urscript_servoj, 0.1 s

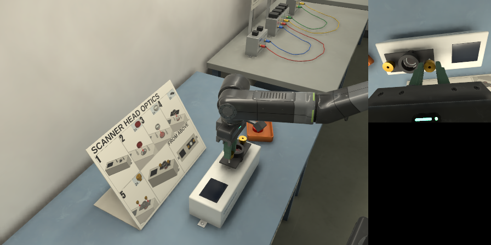R joints -21 29 68 0 84 -165, 564 129 957, -1 0 -100, -11 99 0, 26. Torso joints 291. Base. Camera 195 796 1666, 50 -61 -62, -79 -62 -3
servoj([-0.3736, 0.5032, 1.1801, 0.0051, 1.4607, -2.8777])
rq_move(195)
set_torso([0.291])
set_base([0.000, 0.000, 0.0000])

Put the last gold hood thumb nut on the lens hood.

servoj([-0.3751, 0.5052, 1.1965, 0.0052, 1.4419, -2.8760])
rq_move(255)
